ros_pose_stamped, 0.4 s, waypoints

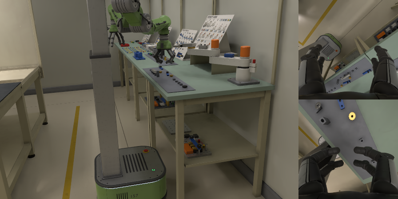R 288 75 895, 0 0 -100, 85 -52 0, 30, tips 18 -25 131, 18 20 131, -18 20 131, -18 -20 131. L 21 539 992, 0 0 -100, 68 73 0, 126, tips 18 74 147, 18 -74 147, -18 -74 147, -18 74 147. Base. Camera -138 -1568 1196, 18 94 -30, 98 -20 -4
right_pose: {position: {x: 0.2882, y: 0.0748, z: 0.8951}, orientation: {x: 0.872, y: 0.489, z: 0.001, w: 0.002}}
right_gripper: {position: 0.0297}
right_thumb: {thumb_x: 0.0183, thumb_y: -0.0255, thumb_z: 0.1309}
right_index: {index_x: 0.0184, index_y: 0.0202, index_z: 0.1308}
right_middle: {middle_x: -0.0184, middle_y: 0.0201, middle_z: 0.1308}
right_ring: {ring_x: -0.0184, ring_y: -0.0197, ring_z: 0.1307}
left_pose: {position: {x: 0.0213, y: 0.5388, z: 0.9920}, orientation: {x: 0.368, y: 0.930, z: -0.001, w: 0.002}}
left_gripper: {position: 0.1261}
left_thumb: {thumb_x: 0.0184, thumb_y: 0.0740, thumb_z: 0.1466}
left_index: {index_x: 0.0184, index_y: -0.0741, index_z: 0.1465}
left_middle: {middle_x: -0.0184, middle_y: -0.0741, middle_z: 0.1465}
left_ring: {ring_x: -0.0184, ring_y: 0.0740, ring_z: 0.1466}
base: {forward: 0.0000, left: 0.0000, turn_left: 0.000}

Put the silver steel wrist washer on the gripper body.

right_pose: {position: {x: 0.2502, y: 0.0522, z: 0.8473}, orientation: {x: 0.793, y: 0.609, z: 0.000, w: 0.001}}
right_gripper: {position: 0.0212}
right_thumb: {thumb_x: 0.0183, thumb_y: -0.0209, thumb_z: 0.1308}
right_index: {index_x: 0.0184, index_y: 0.0190, index_z: 0.1307}
right_middle: {middle_x: -0.0184, middle_y: 0.0184, middle_z: 0.1307}
right_ring: {ring_x: -0.0184, ring_y: -0.0191, ring_z: 0.1297}
left_pose: {position: {x: 0.0213, y: 0.5389, z: 0.9920}, orientation: {x: 0.368, y: 0.930, z: -0.001, w: 0.002}}
base: {forward: 0.0001, left: 0.0001, turn_left: 0.000}
